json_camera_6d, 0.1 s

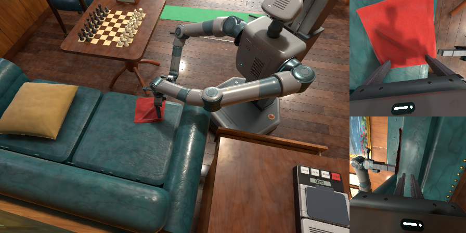R -70 -156 1494, -24 78 -58, 1 60 80, 17. L -97 -57 1347, 1 49 87, 8 -87 49, 124. Camera 1604, -5 -49 -87
{"right": {"position": [-0.070, -0.156, 1.494], "rotation": [-0.970, -0.187, 0.153, 0.009, 0.603, 0.798], "gripper": 0.017}, "left": {"position": [-0.097, -0.057, 1.347], "rotation": [-0.996, -0.065, 0.053, 0.083, -0.868, 0.490], "gripper": 0.124}}

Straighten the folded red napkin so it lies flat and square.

{"right": {"position": [-0.072, -0.156, 1.494], "rotation": [-0.970, -0.187, 0.153, 0.008, 0.606, 0.795], "gripper": 0.017}, "left": {"position": [-0.096, -0.056, 1.351], "rotation": [-0.997, -0.065, 0.052, 0.082, -0.868, 0.490], "gripper": 0.124}}
